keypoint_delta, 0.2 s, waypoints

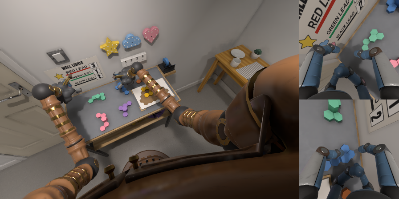R -234 832 641, -55 81 21, 36 0 93, 50, tips 0 -35 178, 52 0 179, 0 35 179, 26 0 113. L -534 723 465, -16 84 52, 96 0 29, 50, tips 0 35 179, 52 0 179, 0 -35 179, 26 0 113. Base. Camera 916, 0 87 50, 100 0 0

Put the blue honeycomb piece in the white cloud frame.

R500499500502500504499500496t500500500i501500501m500500500r500500501 L501500501505500501496500498i500500500m500500500r500500500 B500500500
